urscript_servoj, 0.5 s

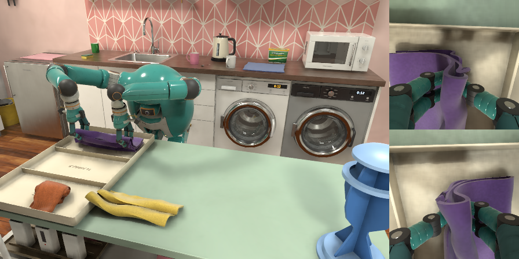R joints 137 59 -92 84 -65 92 52, 559 -140 852, -13 0 -99, -99 -1 13, 10, tips 0 -13 143, 12 14 146, -12 15 146. L joints 134 51 -84 80 -69 95 59, 558 82 851, -13 0 -99, 99 0 -13, 8, tips 0 12 144, 12 -13 146, -12 -13 146. Torso joints 280. Base. Camera 1531 668 1408, -88 -25 -41, -28 96 1
servoj([2.3970, 1.0278, -1.6023, 1.4637, -1.1419, 1.6091, 0.9098]) # right
rq_move(234) # right
set_thumb([0.000, -0.013, 0.143]) # right
set_index([0.012, 0.014, 0.146]) # right
set_middle([-0.012, 0.015, 0.146]) # right
servoj([2.3382, 0.8843, -1.4697, 1.3927, -1.1974, 1.6591, 1.0253]) # left
rq_move(239) # left
set_thumb([0.000, 0.012, 0.144]) # left
set_index([0.012, -0.013, 0.146]) # left
set_middle([-0.012, -0.013, 0.146]) # left
set_torso([0.280])
set_base([0.000, 0.000, 0.0000])

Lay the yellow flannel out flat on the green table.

servoj([2.3918, 0.9848, -1.5987, 1.3576, -1.1474, 1.6343, 0.8533]) # right
rq_move(150) # right
set_thumb([0.000, -0.037, 0.145]) # right
set_index([0.012, 0.036, 0.146]) # right
set_middle([-0.012, 0.036, 0.146]) # right
servoj([2.3401, 0.8435, -1.4709, 1.2850, -1.2064, 1.6835, 0.9620]) # left
rq_move(156) # left
set_thumb([0.000, 0.036, 0.146]) # left
set_index([0.012, -0.035, 0.147]) # left
set_middle([-0.012, -0.035, 0.146]) # left
set_base([0.000, 0.000, 0.0001])
